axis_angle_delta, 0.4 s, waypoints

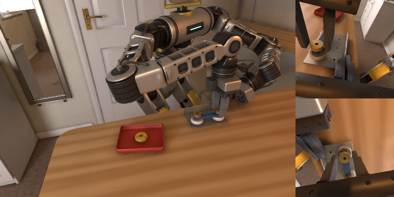R 362 -212 825, 0 0 -100, 86 -51 0, 35. L 316 -165 802, -50 -74 -45, -83 56 0, 3. Base. Camera 612 -709 1189, -67 55 -51, 67 73 -9

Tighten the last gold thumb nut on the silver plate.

right position: 0.0 0.0 0.0; gripper: 0.0
left rotation: -0.89 -0.44 0.15 0.1; gripper: 0.0
base: 0.0 0.0 0.0
